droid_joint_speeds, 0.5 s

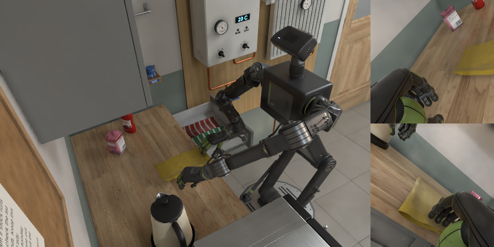R joints 26 39 -68 128 -29 -79 77, 439 -111 908, 54 0 -84, 84 -1 54, 49, tips 15 14 124, 21 79 125, 4 78 125, -13 79 122, -27 81 109. L joints 111 22 -142 74 1 12 118, 649 89 1006, 18 -17 -97, -69 68 -25, 21, tips 15 -29 124, 21 -65 125, 4 -65 125, -12 -65 122, -28 -68 109. Torso joints 462. Base. Camera 939 859 2002, -29 -73 -62, -89 44 -9

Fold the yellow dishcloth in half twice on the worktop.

[-0.04, 0.00, -0.02, -0.04, -0.16, 0.05, 0.06, 0.54, 0.001, 0.011, -0.001, 0.000, -0.005, 0.000, 0.000, -0.001, -0.002, 0.000, -0.012, 0.000, 0.000, -0.011, 0.000, 0.00, 0.00, 0.00, 0.00, 0.00, 0.00, 0.00, 0.78, 0.000, 0.000, 0.000, 0.000, 0.000, 0.000, 0.000, 0.000, 0.000, 0.000, 0.000, 0.000, 0.000, 0.000, 0.000, 0.000, 0.000, 0.000, 0.000]
